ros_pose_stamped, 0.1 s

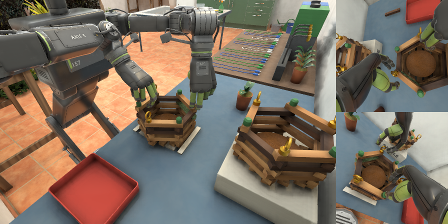R 409 -24 148, -1 0 -100, 100 1 -1, 34, tips 15 22 124, 24 71 126, 6 72 125, -10 40 66, -21 39 60. L 545 70 153, -21 27 -94, -55 76 34, 48, tips 15 -15 124, 24 -78 126, 6 -78 125, -10 -40 66, -22 -39 59. Base. Camera 758 -377 482, -46 64 -62, 83 56 -3
right_pose: {position: {x: 0.4094, y: -0.0238, z: 0.1480}, orientation: {x: -0.703, y: -0.711, z: 0.002, w: 0.002}}
right_gripper: {position: 0.0340}
right_thumb: {thumb_x: 0.0149, thumb_y: 0.0223, thumb_z: 0.1245}
right_index: {index_x: 0.0236, index_y: 0.0711, index_z: 0.1255}
right_middle: {middle_x: 0.0065, middle_y: 0.0715, middle_z: 0.1254}
right_ring: {ring_x: -0.0098, ring_y: 0.0400, ring_z: 0.0664}
right_little: {little_x: -0.0214, little_y: 0.0393, little_z: 0.0598}
left_pose: {position: {x: 0.5450, y: 0.0704, z: 0.1532}, orientation: {x: 0.303, y: -0.937, z: -0.164, w: 0.057}}
left_gripper: {position: 0.0480}
left_thumb: {thumb_x: 0.0150, thumb_y: -0.0150, thumb_z: 0.1241}
left_index: {index_x: 0.0238, index_y: -0.0778, index_z: 0.1257}
left_middle: {middle_x: 0.0065, middle_y: -0.0782, middle_z: 0.1251}
left_ring: {ring_x: -0.0100, ring_y: -0.0403, ring_z: 0.0657}
left_little: {little_x: -0.0217, little_y: -0.0393, little_z: 0.0592}
base: {forward: 0.0000, left: 0.0000, turn_left: 0.000}

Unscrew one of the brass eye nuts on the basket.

right_pose: {position: {x: 0.4081, y: -0.0238, z: 0.1411}, orientation: {x: -0.704, y: -0.711, z: 0.003, w: -0.001}}
right_gripper: {position: 0.0371}
right_thumb: {thumb_x: 0.0178, thumb_y: 0.0189, thumb_z: 0.1252}
right_index: {index_x: 0.0236, index_y: 0.0710, index_z: 0.1255}
right_middle: {middle_x: 0.0064, middle_y: 0.0716, middle_z: 0.1254}
right_ring: {ring_x: -0.0098, ring_y: 0.0404, ring_z: 0.0662}
right_little: {little_x: -0.0212, little_y: 0.0389, little_z: 0.0596}
left_pose: {position: {x: 0.5449, y: 0.0706, z: 0.1531}, orientation: {x: 0.059, y: -0.983, z: -0.173, w: 0.015}}
left_gripper: {position: 0.0383}
left_thumb: {thumb_x: 0.0150, thumb_y: -0.0200, thumb_z: 0.1241}
left_index: {index_x: 0.0238, index_y: -0.0718, index_z: 0.1257}
left_middle: {middle_x: 0.0065, middle_y: -0.0732, middle_z: 0.1251}
left_ring: {ring_x: -0.0096, ring_y: -0.0404, ring_z: 0.0651}
left_little: {little_x: -0.0215, little_y: -0.0393, little_z: 0.0593}
